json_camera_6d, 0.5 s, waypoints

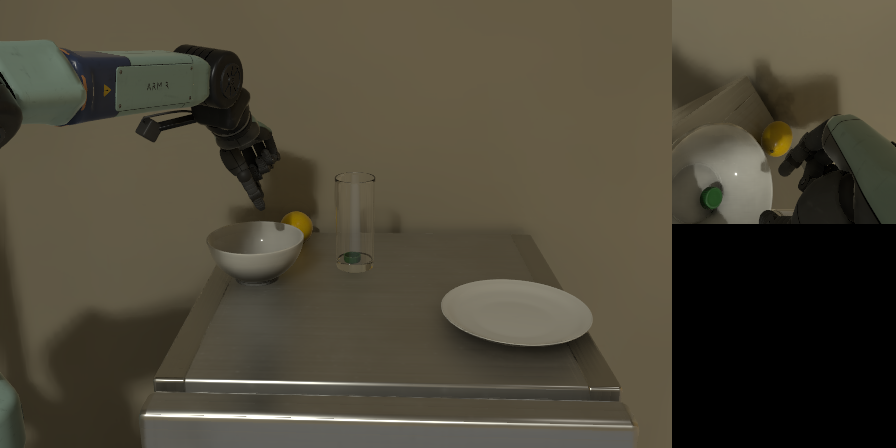R -118 -42 1077, 36 86 37, -12 -35 93, 21, tips 15 22 124, 15 72 126, 6 43 74, -10 40 66, -22 39 59. Camera 449, -1 -94 -33
{"arm": {"position": [-0.118, -0.042, 1.077], "rotation": [-0.925, 0.379, 0.022, -0.120, -0.347, 0.930], "gripper": 0.021, "thumb": [0.015, 0.022, 0.124], "index": [0.015, 0.072, 0.126], "middle": [0.006, 0.043, 0.074], "ring": [-0.010, 0.040, 0.066], "little": [-0.022, 0.039, 0.059]}}

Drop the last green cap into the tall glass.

{"arm": {"position": [-0.123, 0.035, 1.103], "rotation": [-0.885, 0.465, -0.034, -0.207, -0.326, 0.923], "gripper": 0.021, "thumb": [0.015, 0.022, 0.124], "index": [0.015, 0.072, 0.126], "middle": [0.006, 0.044, 0.075], "ring": [-0.010, 0.040, 0.066], "little": [-0.021, 0.039, 0.059]}}
